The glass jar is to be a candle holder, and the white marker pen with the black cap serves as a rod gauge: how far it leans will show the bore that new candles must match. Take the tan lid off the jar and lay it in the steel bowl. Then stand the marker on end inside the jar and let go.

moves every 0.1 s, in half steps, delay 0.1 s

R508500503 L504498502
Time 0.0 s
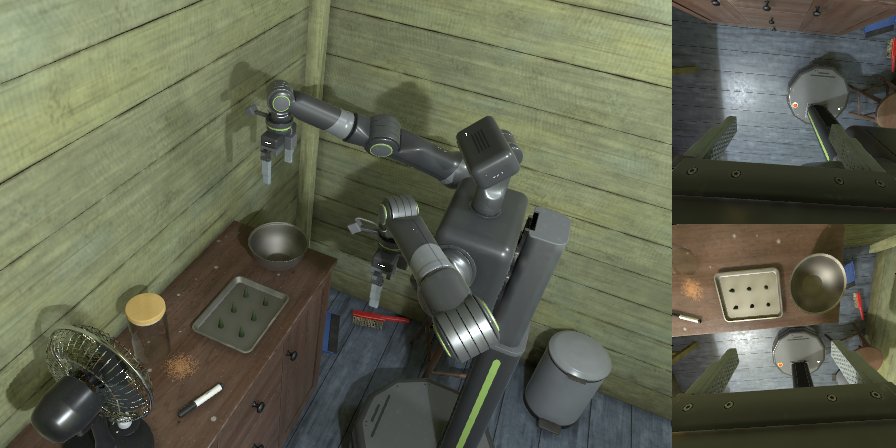C540 R481711558500600500540500592110e549682568 L549725470500600500540500592110e575676402

R508494503e499498501 L504492502e492496500
R507480502e500482500 L503478503e494482500
R508464500e497468500 L504464502e493466501
R510458502e497464500 L504458502e492460500
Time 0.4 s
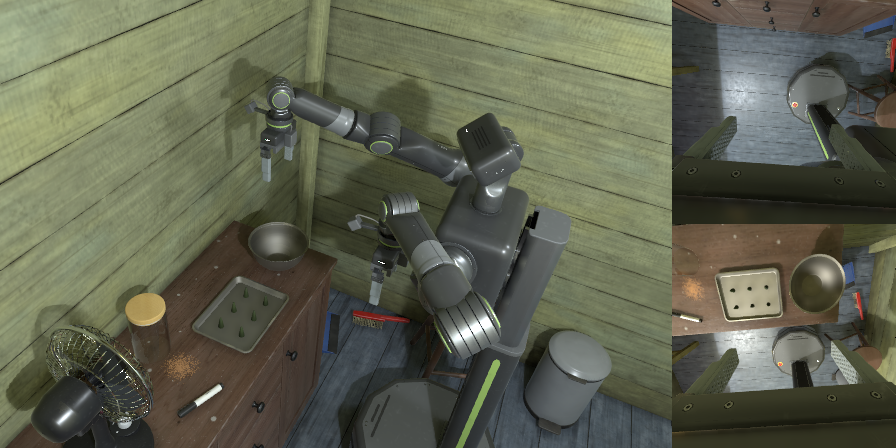C540 R481707558500600500540500592110e549677568 L549721470500600500540500592110e575672402

R508464503e497466500 L504462502e490464498
R507476502e497478500 L503474503e490478498
R507492502e497496500 Le492494500
hold
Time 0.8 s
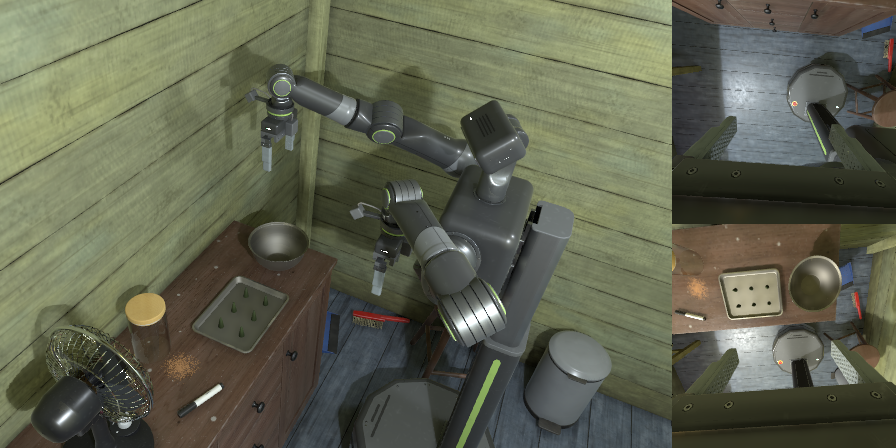C540 R481701558500600500540500592110e549672568 L549716470500600500540500592110e574666402

hold
L504496502
hold
hold
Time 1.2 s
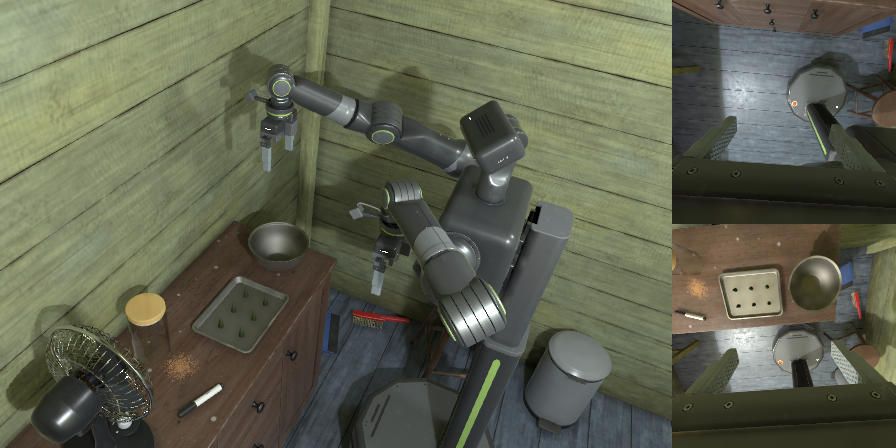C540 R481701558500600500540500592110e549672568 L549715470500600500540500592110e575666402

L505496509503496497500
L509494519510488493500
L511488533516478488500
L509480546522466480500
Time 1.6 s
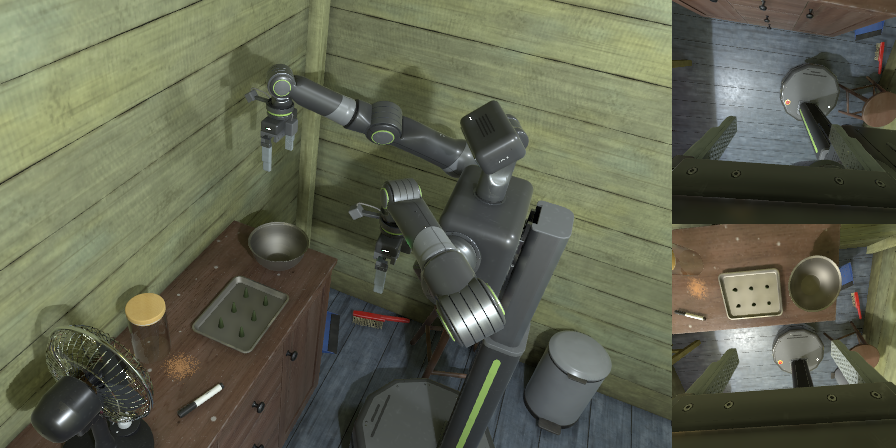C540 R481701558500600500540500592110e549673568 L550714474505600507531492595110e574666403

L509470561528456475500
L506458575533446468500
L497444586538434458500
L481428595542424451500
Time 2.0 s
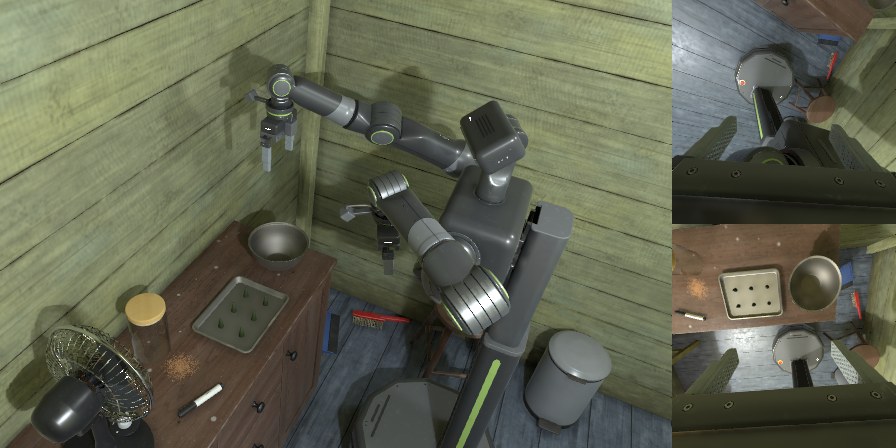C540 R481701558500600500540500592110e549673568 L550706489520591536486466593110e575661406

L461412597546416443500
L435398596545410433500
Re503496497 L408386586547404423500
L380378573550400418500
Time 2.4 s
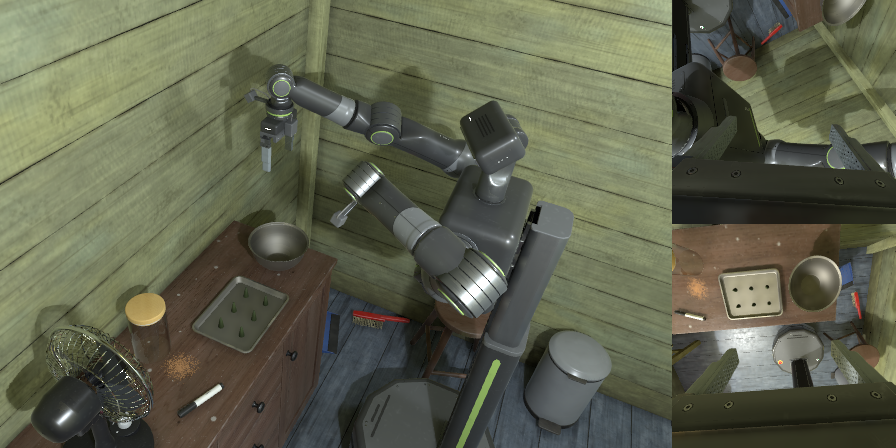C540 R481701558500600500540500592110e549672568 L536684509519561577417468546110e573655411

L353378552554400411500
L327384523557402405500
L312396494560404403500
L305412466565408404500
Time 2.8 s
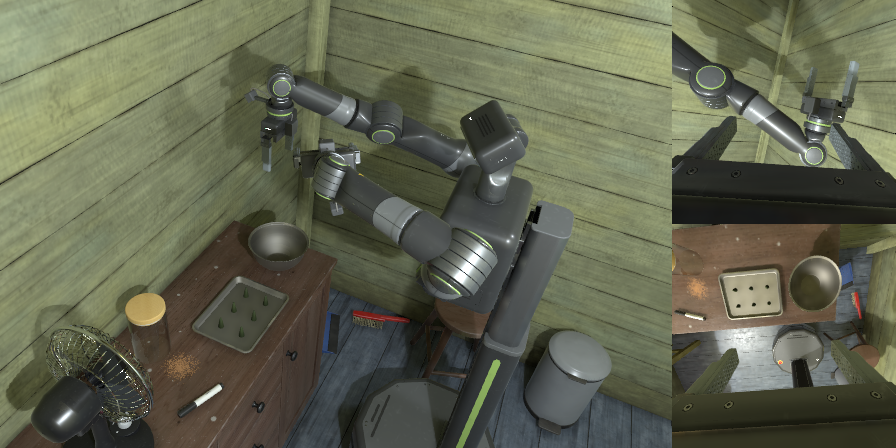C540 R481701558500600500540500592110e549672568 L499660515481522596409533474110e568650417

L305432439570412407500
L316452415574416412500
L334470399576420420500
L359488391576426429500
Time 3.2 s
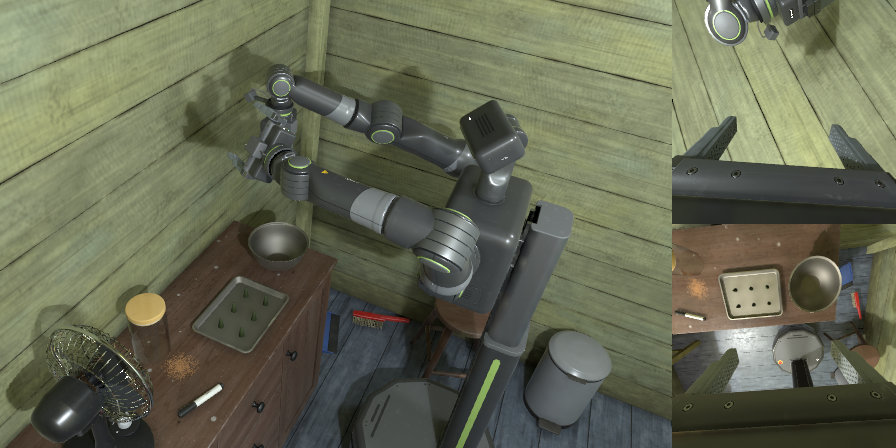C540 R480701558500600500540500592110e549672568 L458649498432503574475593473110e561646425

L381502389573432437500
L402510391569436446500
L425516401563444457500
L444520413557450465500
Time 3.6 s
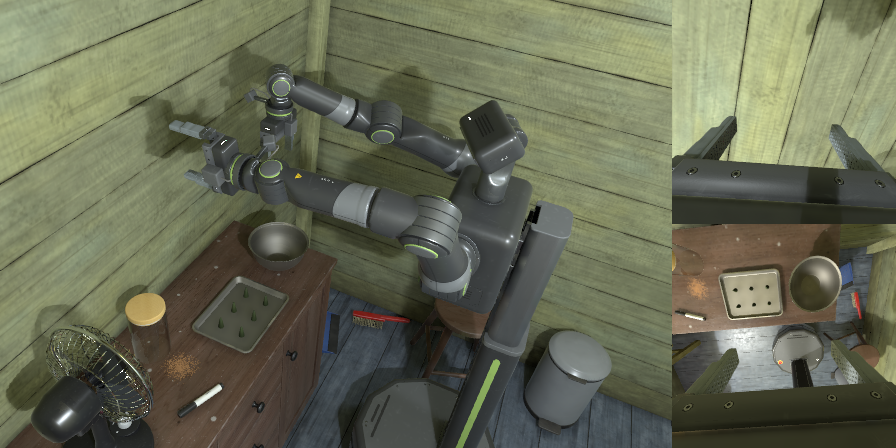C540 R480701558500600500540500592110e549672568 L434652476408508538518595524110e555645430

L460520428548458473500
L473516443538466479500
L485512460529474485500
L493508477518484490500
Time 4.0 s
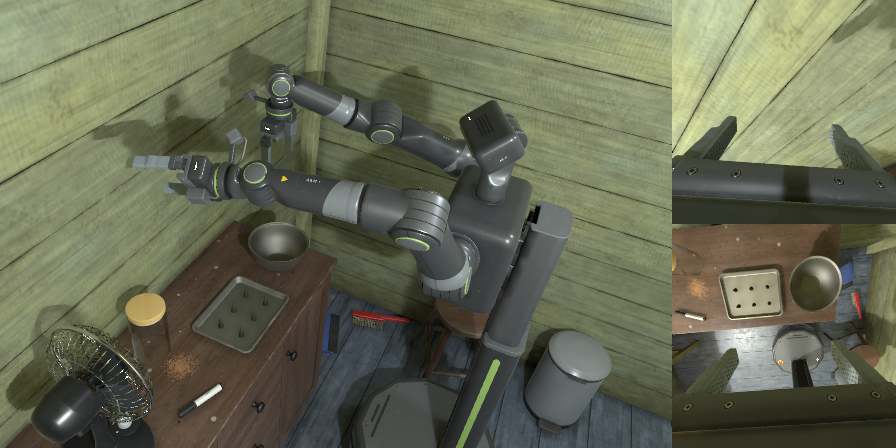C540 R480701558500600500540500592110e549672568 L427656463403516519524580555110e552644433

L499504490507492496500
hold
hold
hold
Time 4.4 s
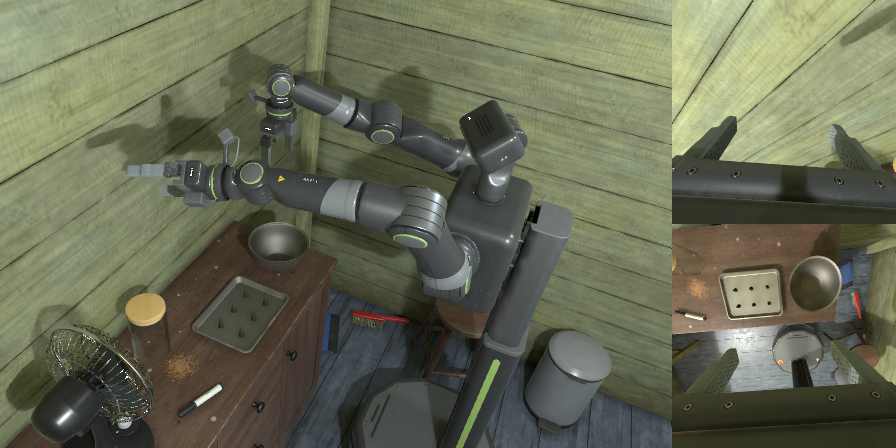C540 R480701558500600500540500592110e549672568 L426657461403518514523576560110e551644434

hold
hold
L508498503
L511496503
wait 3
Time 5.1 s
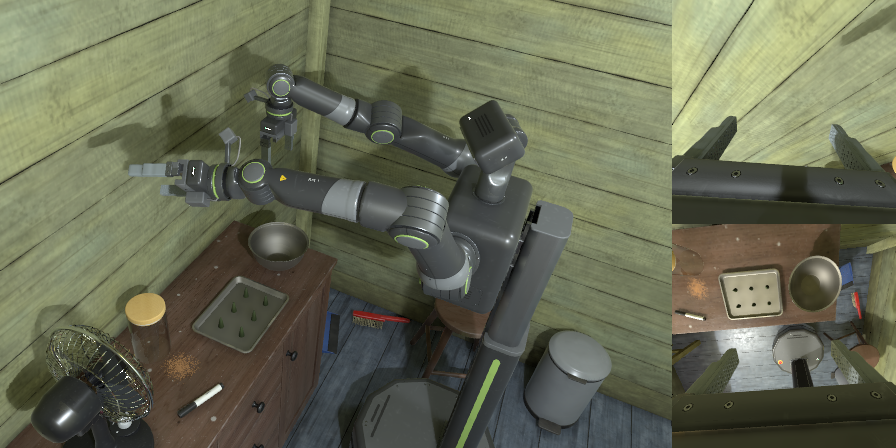C540 R480701558500600500540500592110e549672568 L427657461403518514523576560110e552644434

hold
L504500502
L505504493501498499500
L508514479506496497500
L509524465509496495500
L510536454512494492500
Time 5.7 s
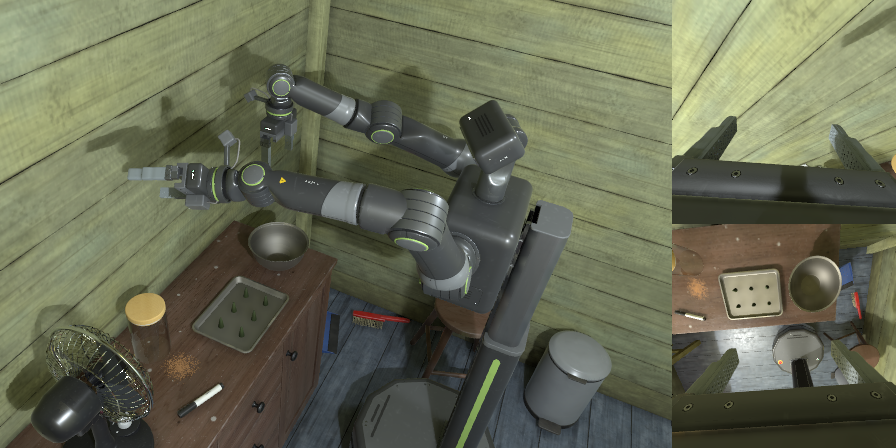C540 R480701558500600500540500592110e549672568 L427659458403519513523574563110e552647429

L511548447516492491500
L513560445518492490500
L514572447519492488500
L514582453522492486500
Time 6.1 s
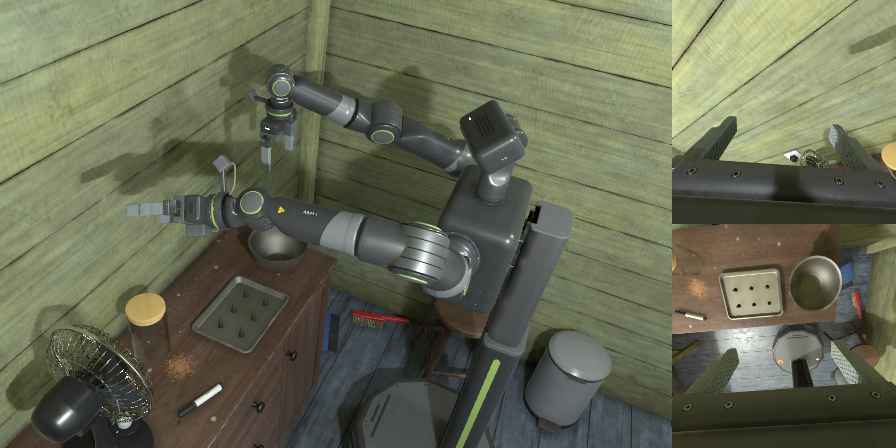C540 R480701558500600500540500592110e549672568 L428671446404525511525564573110e552659415

L515592463523492484500
L514598474522494483500
L516600488523496484500
L518600505523498484500
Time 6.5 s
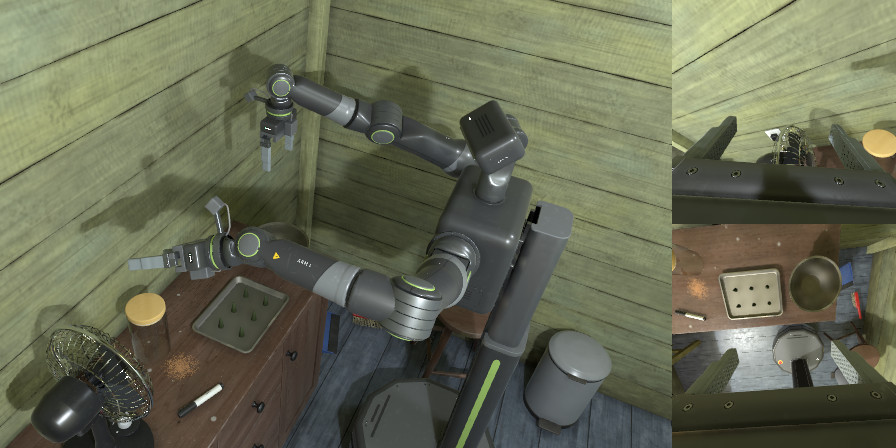C540 R480701558500600500540500592110e549672568 L430689439406534511527549583110e550673405

L519598521523500484500e479596473
L519592534522502486500
L519582545521504487500
L518570553519504488500
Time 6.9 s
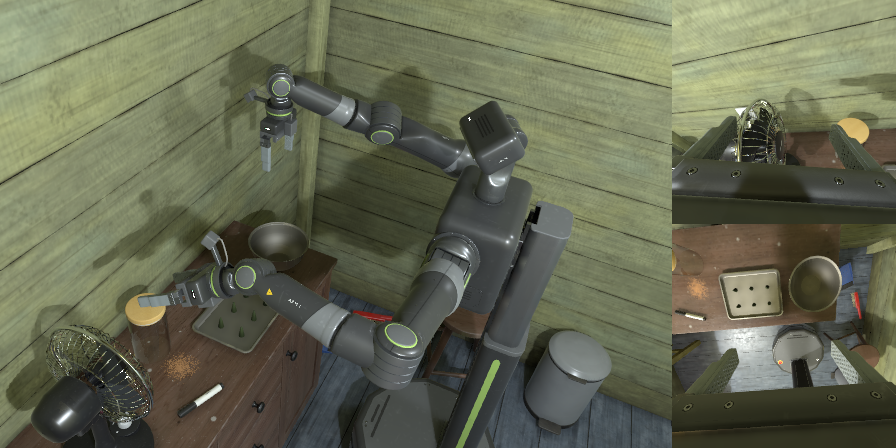C540 R480701558500600500540500592110e549672568 L432714444411542519532528590110e544701398

Re502498496 L518562559518506490500
L515550559516506491500
L514538555515506492500
L513528550512504495500
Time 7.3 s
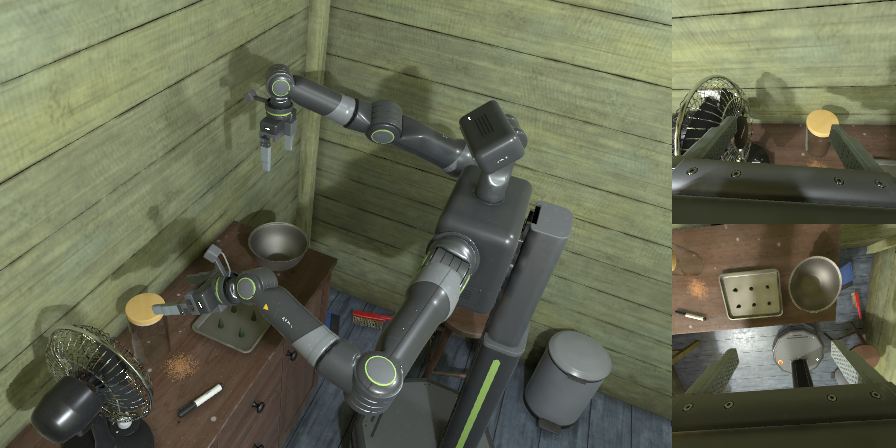C540 R480701558500600500540500592110e549671568 L435727457416546528538513592110e538720400

L511518542507504496500
L508512530506504497500
L508506517
hold
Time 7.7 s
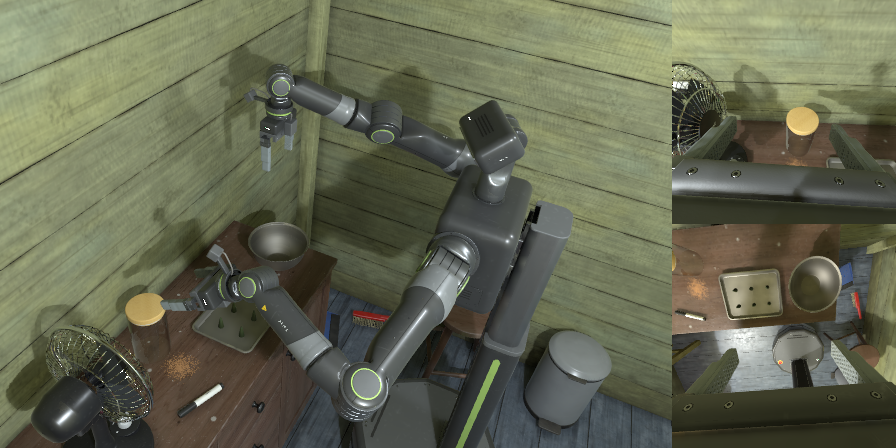C540 R480701558500600500540500592110e549672568 L436731465418547533540507591110e535727402

hold
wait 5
L503496500
hold
hold
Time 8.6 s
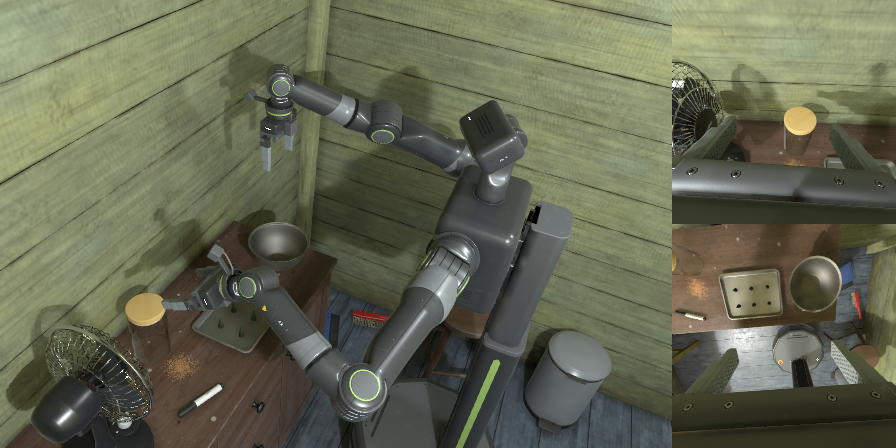C540 R480701558500600500540500592110e549672568 L436731465418547533540507591110e535728403

L490518509498498491500
L475542523494498481500
L461556535493500474500
L457562539492500473500
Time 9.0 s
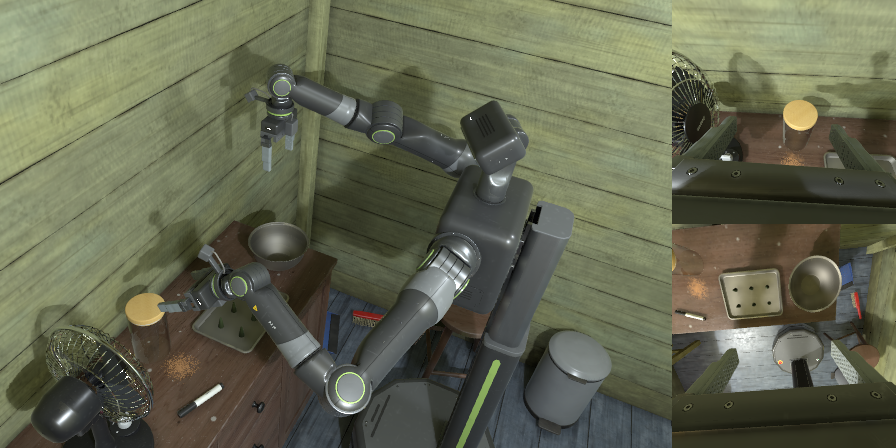C540 R481701558500600500540500592110e549672568 L430739469424558531540505591110e525741415

L458564540490498471500
L461564538489498470500
L463560536489498470500
L466558534490498471500
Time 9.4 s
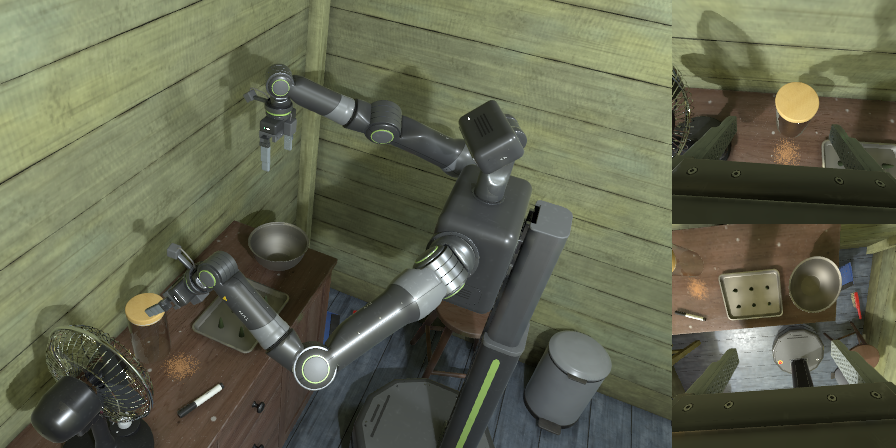C540 R480701558500600500540500592110e549671568 L420754477440576525541502591110e511750438

L469550528491498475500
L473542524493498480500
L476536521494498481500
L481532517495498486500
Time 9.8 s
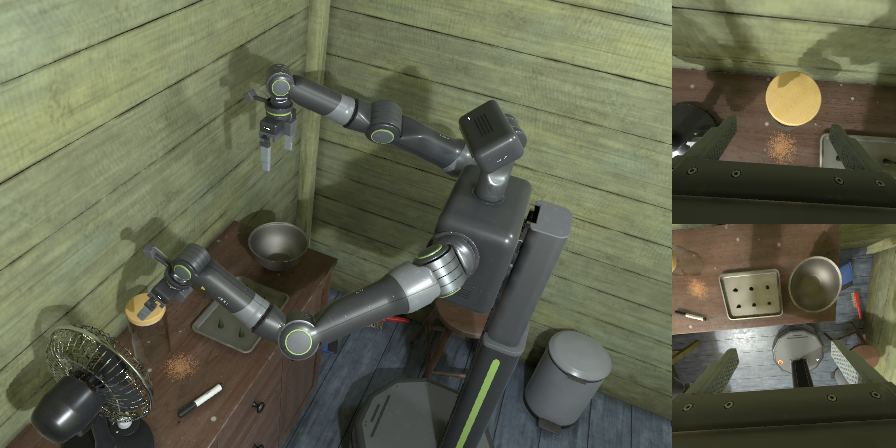C540 R480701558500600500540500592110e549671568 L414764483453585521540500591110e505748452

L491516511496498493500
L500502503
hold
hold
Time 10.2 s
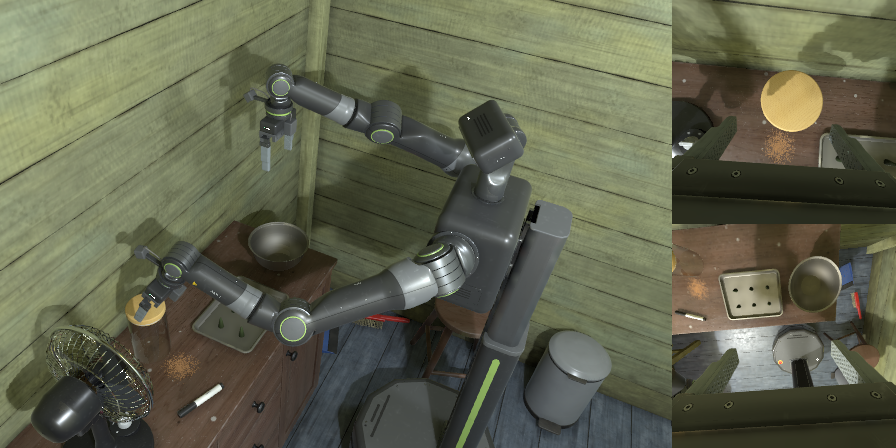C540 R480701558500600500540500592110e549671568 L411767485457588519540500592110e502746459

hold
hold
L485514519
L470532535
L468540537
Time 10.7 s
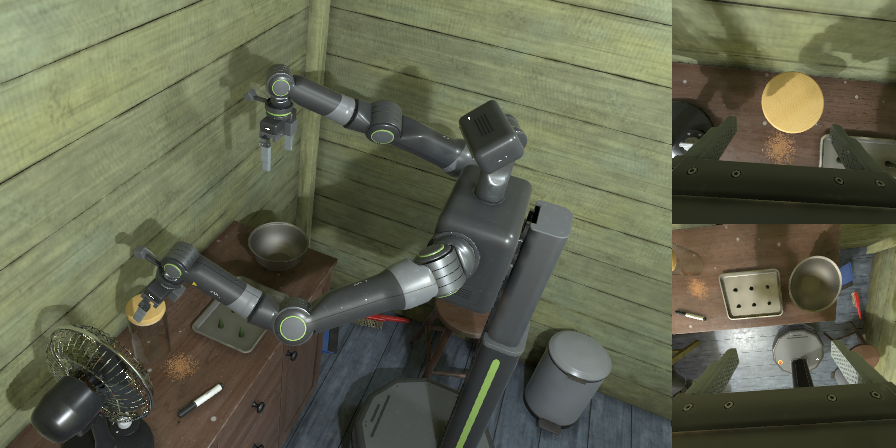C540 R480701558500600500540500592110e549672568 L408770487457588519540499592110e500744464

L473542527499502501500
L482534516
L491526508
L497518503
